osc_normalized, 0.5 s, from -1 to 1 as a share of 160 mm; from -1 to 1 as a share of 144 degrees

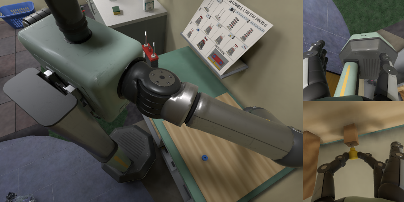R 497 -695 918, 50 -50 -71, 71 71 1, 16, tips 0 -18 144, 23 90 139, 0 15 146, -23 88 140. L -22 363 471, -17 -12 -98, 96 -25 -13, 126, tips 0 76 145, 23 -74 147, 0 -74 147, -23 -74 147. Base. Camera -137 -347 1701, 43 28 -86, 57 -82 2

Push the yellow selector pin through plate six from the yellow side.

[0.001, -0.002, 0.181, 0.000, 0.000, 0.000, 0.98, 0.000, 0.000, 0.000, 0.000, -0.033, 0.017, 0.000, -0.003, -0.007, 0.000, -0.037, 0.015, 0.000, 0.000, 0.000, 0.000, 0.000, 0.000, -1.00, 0.000, 0.000, 0.000, 0.000, 0.000, 0.000, 0.000, 0.000, 0.000, 0.000, 0.000, 0.000, 0.000, 0.000, 0.000]
